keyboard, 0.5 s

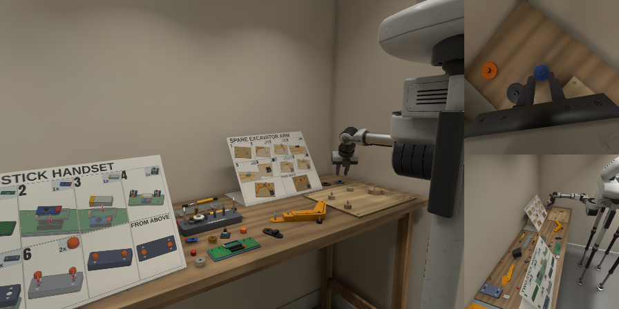R 532 321 1253, 8 87 49, 99 0 -17, 27. Base. Camera 379, -1 17 99, 100 3 0

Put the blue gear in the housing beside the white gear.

> d1 f32 w19
